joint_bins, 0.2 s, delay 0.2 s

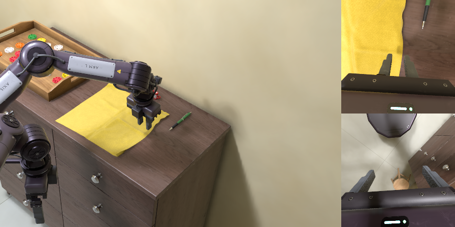R joints 150 10 -100 112 -63 54 -159, 304 43 156, 0 0 -100, 0 100 0, 110. L joints -51 146 33 64 -72 32 -22, 606 431 58, 10 15 -98, 73 -68 -3, 27. Torso joints 562. Camera 460 -672 1079, 16 74 -65, 99 -13 9

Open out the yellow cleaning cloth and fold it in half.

128 128 128 128 128 128 128 255 124 128 129 129 132 126 132 63 128
